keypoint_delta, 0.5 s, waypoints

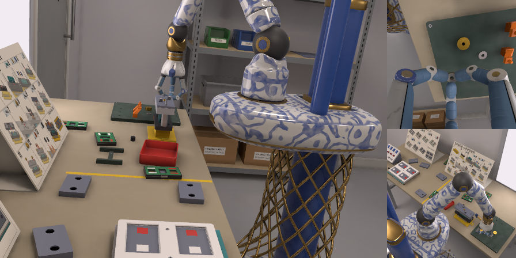R -45 362 1568, -1 100 0, -86 -1 51, 14, tips 0 -15 132, 13 7 133, -13 7 133. Base. Camera 426, 3 29 96, 99 -12 0

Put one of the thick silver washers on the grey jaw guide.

R493418436489500506512500492t500503498i495498497m505498497
